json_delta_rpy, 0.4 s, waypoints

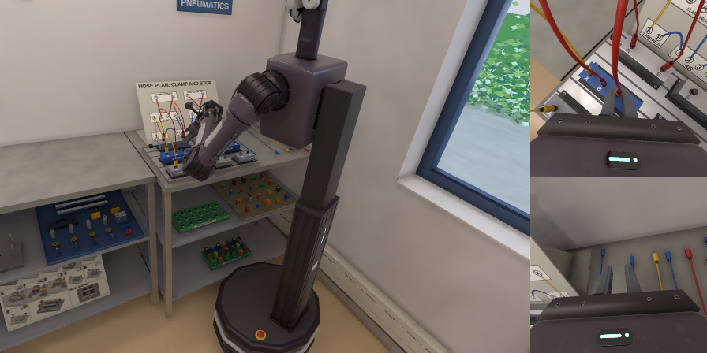R 601 -442 958, 74 -12 -66, -30 -94 -17, 22. L 526 61 949, 55 15 -82, 26 -96 0, 12. Base. Camera -458 1032 1612, 43 -75 -51, -82 -56 14

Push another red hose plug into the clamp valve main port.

{"right": {"position": {"x": 40.6, "y": -38.4, "z": -51.3}, "rotation": {"roll": -11.2, "pitch": -3.2, "yaw": -1.8}}, "left": {"position": {"x": -0.1, "y": 0.1, "z": 0.0}, "grip": 0.00}}
